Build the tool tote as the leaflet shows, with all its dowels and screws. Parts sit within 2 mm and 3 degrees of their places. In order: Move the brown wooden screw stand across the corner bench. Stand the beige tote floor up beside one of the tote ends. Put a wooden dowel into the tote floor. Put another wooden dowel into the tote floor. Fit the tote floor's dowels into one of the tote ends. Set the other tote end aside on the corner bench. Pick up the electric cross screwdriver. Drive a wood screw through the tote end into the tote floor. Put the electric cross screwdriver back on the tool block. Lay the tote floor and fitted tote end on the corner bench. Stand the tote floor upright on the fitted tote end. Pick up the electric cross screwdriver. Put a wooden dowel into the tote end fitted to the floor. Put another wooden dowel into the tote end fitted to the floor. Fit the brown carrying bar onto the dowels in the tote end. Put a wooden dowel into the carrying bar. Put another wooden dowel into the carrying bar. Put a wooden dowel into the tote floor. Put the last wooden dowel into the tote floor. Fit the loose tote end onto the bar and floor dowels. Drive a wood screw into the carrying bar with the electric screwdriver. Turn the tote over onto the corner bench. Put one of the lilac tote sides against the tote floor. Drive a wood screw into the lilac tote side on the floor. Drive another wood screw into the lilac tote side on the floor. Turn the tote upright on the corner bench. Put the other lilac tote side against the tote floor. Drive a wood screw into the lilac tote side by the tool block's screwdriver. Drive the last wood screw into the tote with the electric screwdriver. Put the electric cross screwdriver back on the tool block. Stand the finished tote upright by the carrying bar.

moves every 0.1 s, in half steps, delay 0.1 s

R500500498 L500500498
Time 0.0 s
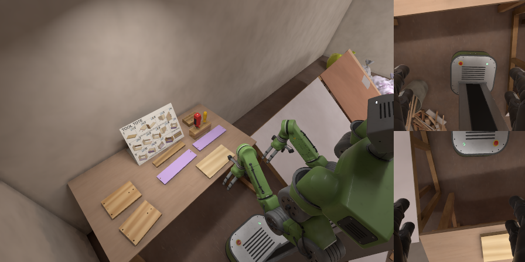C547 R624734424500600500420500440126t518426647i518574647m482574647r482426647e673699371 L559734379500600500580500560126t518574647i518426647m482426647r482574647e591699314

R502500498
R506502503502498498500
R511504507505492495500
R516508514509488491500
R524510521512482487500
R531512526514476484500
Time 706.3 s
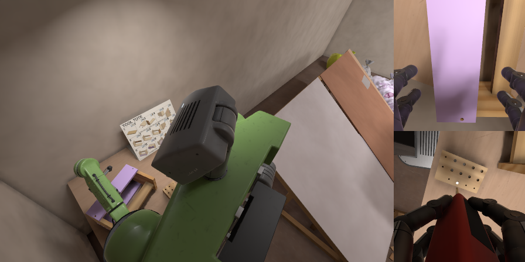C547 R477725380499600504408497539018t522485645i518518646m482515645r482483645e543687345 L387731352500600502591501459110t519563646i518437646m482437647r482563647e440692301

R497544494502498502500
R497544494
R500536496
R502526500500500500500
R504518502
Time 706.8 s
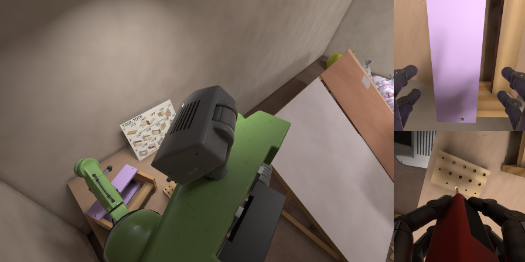C547 R476736379498600505408496539018t522485645i518518646m482515645r482483645e545693345 L387731352500600502591501459110t519563646i518437646m482437647r482563647e440692301

R504516502
hold
hold
hold
R502498498
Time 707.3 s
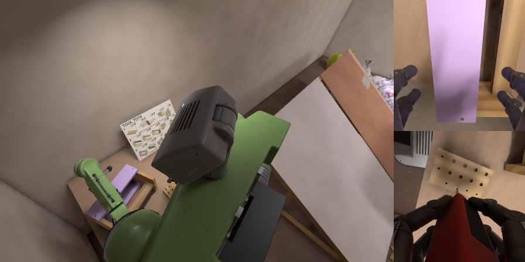C547 R476739380498600505408497539018t522485645i518518646m482515645r482483645e545694344 L387731352500600502591501459110t519563646i518437646m482437647r482563647e440692301

R504500498
R504502498
R502504498
R500506500
R500508500
hold
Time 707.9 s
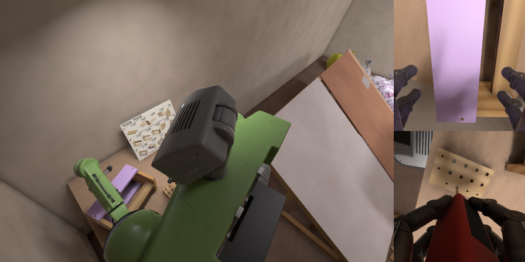C547 R476741380498600505408496539018t522485645i518518646m482515645r482483645e546695344 L387731352500600502591501459110t519563646i518437646m482437647r482563647e440692301

hold
hold
R502492498e498506502 Le500498500
R502480498
R500466498
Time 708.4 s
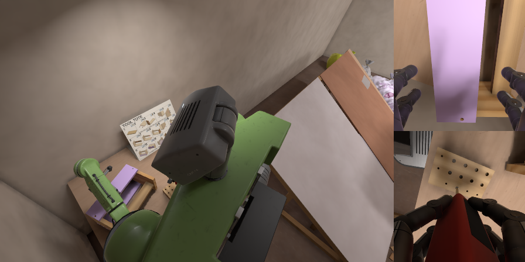C547 R476741380498600504408497539018t522485645i518518646m482515645r482483645e545695344 L387731352500600502591501459110t519563646i518437646m482437647r482563647e440692301

R502456498
R502452498
R500450498
R500454498
R500458498
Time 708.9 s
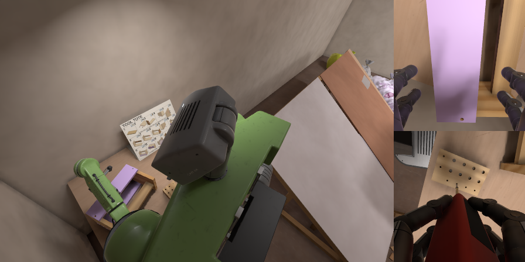C547 R476731380498600505408496539018t522485645i518518646m482515645r482483645e544691345 L387731352500600502591501459110t519563646i518437646m482437647r482563647e440692301

R502472498
hold
hold
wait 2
R500498498
hold
